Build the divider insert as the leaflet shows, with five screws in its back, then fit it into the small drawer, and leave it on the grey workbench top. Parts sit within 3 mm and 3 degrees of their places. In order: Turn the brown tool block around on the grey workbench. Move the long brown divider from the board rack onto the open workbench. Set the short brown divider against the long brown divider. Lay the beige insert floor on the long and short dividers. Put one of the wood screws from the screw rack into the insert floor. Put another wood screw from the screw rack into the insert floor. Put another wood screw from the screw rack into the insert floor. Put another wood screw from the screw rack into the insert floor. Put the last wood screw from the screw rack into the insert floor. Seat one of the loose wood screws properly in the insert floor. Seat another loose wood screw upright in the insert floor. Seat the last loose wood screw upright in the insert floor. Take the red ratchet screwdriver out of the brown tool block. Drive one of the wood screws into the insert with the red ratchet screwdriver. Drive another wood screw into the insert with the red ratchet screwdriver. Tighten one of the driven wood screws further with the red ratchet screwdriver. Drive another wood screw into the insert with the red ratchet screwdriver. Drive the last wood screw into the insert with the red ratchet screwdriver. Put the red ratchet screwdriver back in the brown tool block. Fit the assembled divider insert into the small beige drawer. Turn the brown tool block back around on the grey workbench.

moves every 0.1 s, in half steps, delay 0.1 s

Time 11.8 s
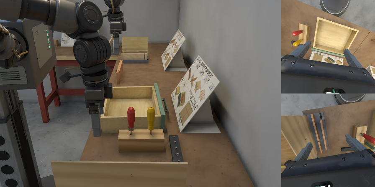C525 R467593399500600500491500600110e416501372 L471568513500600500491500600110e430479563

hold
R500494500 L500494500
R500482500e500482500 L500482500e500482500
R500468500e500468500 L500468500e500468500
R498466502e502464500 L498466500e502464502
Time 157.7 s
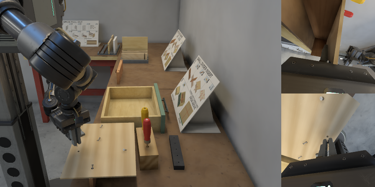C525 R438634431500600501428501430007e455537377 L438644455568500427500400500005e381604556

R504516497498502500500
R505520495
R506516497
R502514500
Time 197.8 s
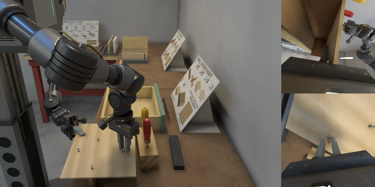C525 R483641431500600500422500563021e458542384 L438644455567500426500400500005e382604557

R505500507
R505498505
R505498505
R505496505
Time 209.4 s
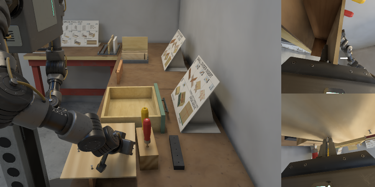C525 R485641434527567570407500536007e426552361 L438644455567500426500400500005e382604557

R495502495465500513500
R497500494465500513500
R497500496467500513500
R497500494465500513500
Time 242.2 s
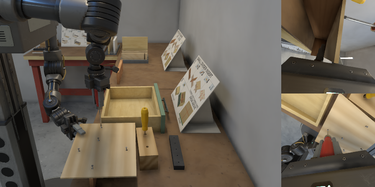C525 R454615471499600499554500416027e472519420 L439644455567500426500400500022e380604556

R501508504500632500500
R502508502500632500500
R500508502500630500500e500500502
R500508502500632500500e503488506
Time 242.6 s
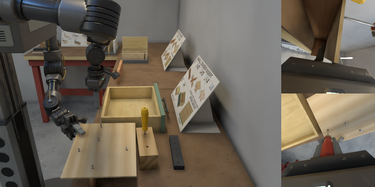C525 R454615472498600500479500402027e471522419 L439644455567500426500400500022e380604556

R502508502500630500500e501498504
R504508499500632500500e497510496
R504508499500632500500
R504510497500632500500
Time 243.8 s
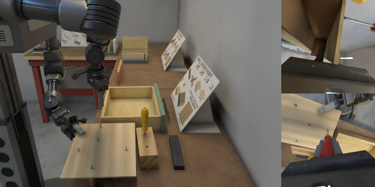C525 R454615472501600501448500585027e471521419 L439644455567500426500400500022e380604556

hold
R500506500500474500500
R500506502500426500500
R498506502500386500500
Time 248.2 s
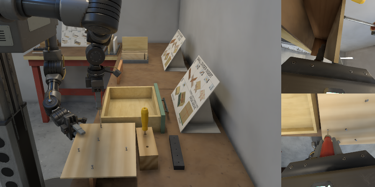C525 R453615472498600499512500401027e472517422 L439644455567500426500400500022e380604556

R502510502502634500500e497512492
R500510502502632500500e497510496
R502510502500632500500e499510494
R502510502500630500500e497520494
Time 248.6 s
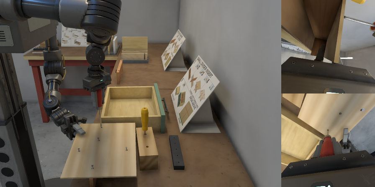C525 R454615472499600501429500429027e472518421 L439644455567500426500400500022e380604556

R504510499500632500500e497522490
R504510499502634500500e496520488
R504510497502632500500
R504510497502632500500
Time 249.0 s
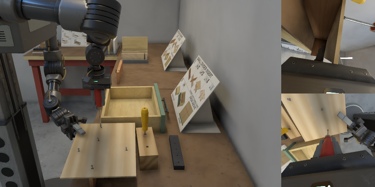C525 R454615472500600501402500521027e471521419 L439644455567500426500400500022e380604556

R504510497500630500500
R502508500500576500500
R500506500500484500500e500502500
R500506500502406500500
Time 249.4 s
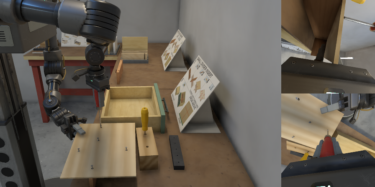C525 R454615472501600501437500578027e471523419 L439644455567500426500400500022e380604556

R498506500500374500500e502490502
R498506502500366500500
R498506502500368500500
R500506500500366500500e503488506
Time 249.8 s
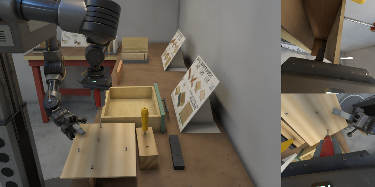C525 R454615472500600502401500517027e471521419 L439644455567500426500400500022e380604556

R500506500500368500500
R500506498502368498500
R500506498502370498500
R500506498502368498500
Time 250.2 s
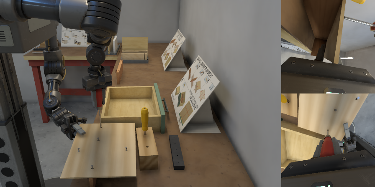C525 R454615472499600501425500433027e472518421 L439644455567500426500400500022e380604556

R502506498500368500500
R502506498500368500500
R502506498500368500500
R502506498502368498500
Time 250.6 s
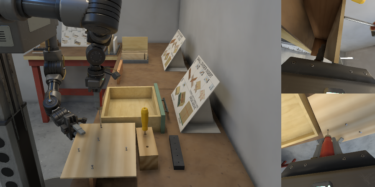C525 R453615472498600500505500400027e472517422 L439644455567500426500400500022e380604556

R504506497502368500500
R504506497502368500500e501488508
R504506497502366500500
R504508499502368498500
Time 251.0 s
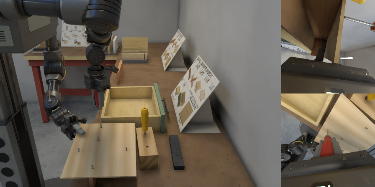C525 R454615471499600499582500442027e472515423 L439644455567500426500400500022e380604556

R504508499500368500500
R504508501500368500500e503490510
R504508501502368500500e501490510 Le500502502
R502510502502368500500
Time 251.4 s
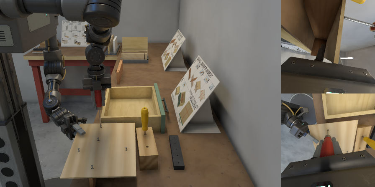C525 R454615471500600498596500527027e473512425 L439644455567500426500400500022e380604556

R502510502502368500500
R502512502500366500500
R501512504500368500500e501496510
R500512502500394500500e501496510
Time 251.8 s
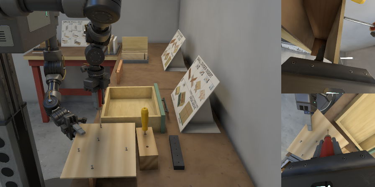C525 R454615471501600500539500592027e473510426 L439644455567500426500400500022e380604556

R500512502500440500500
R500512500
hold
hold
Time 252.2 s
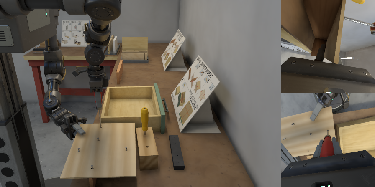C525 R454615472502600500492500600027e473508428 L439644455567500426500400500022e380604556

R502512500502550502500
R502512500502598502500
R500512500502626500500
R498512500502630500500e499522494
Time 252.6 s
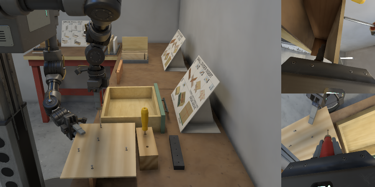C525 R455615472501600499523500597027e473509427 L439644455567500426500400500022e380604556

R498510500502632500500e499520492
R500510500502634500500e500518488
R500510500502630500500
R500510500502632500500
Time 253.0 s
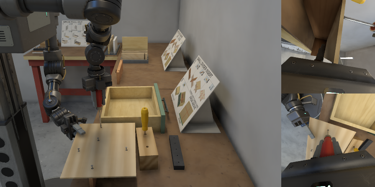C525 R454615471501600498590500544027e473511426 L439644455567500426500400500022e380604556

R498510500502632500500
R500510502502632500500e498520484
R501510504502632498500e498520488
R501510504502632498500e497522490
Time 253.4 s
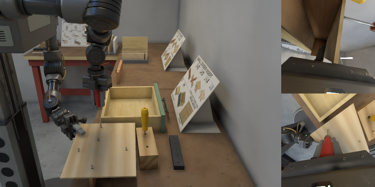C525 R454615471499600498590500457027e472514424 L439644455567500426500400500022e380604556

R501512504502634498500e496528486
R501512504502634500500e496524486
R501512504502632500500e496524486
R503512504502630500500e496522486
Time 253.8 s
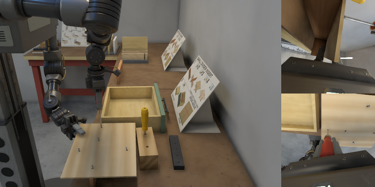C525 R453616472499600499522499403027e472517422 L439644455567500426500400500022e380604556

R503510504502630500500e496522486
R503510504502632500500e496524484
R502510502502630500500e494526489
R504510501502632500500e494524489
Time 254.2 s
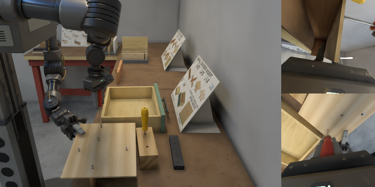C525 R454616472499600500438500421027e471520420 L439644455567500426500400500022e380604556

R504510499502632500500e494522489
R504510499502632500500e495518495
R504512499502630500500e500500502
R504512499500632500500e503496506
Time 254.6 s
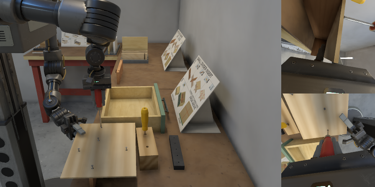C525 R454616472500600501400500498027e471523419 L439644455567500426500400500022e380604556

R504512499500630500500e500506502
R504512499502618500500e497516494
R502512500502532500500e497512496
R502510500502440500500e499502496
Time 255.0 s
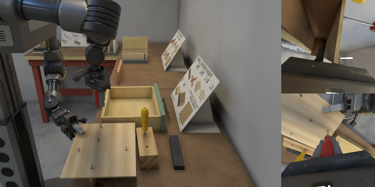C525 R454616472501600500434501575027e471522420 L439644456567500426500400500022e380604556

R500510500502384500500e500496498
R498510500502370500500e500494500
R498510502500368500500
R498510502500368500500
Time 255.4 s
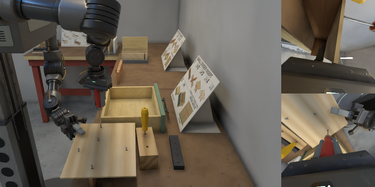C525 R454616472500600502404500527027e471520420 L439644455567500426500400500022e380604556

R498510500500366500500
R500510498502366500500
R500510498502368500500
R500510498502368500500
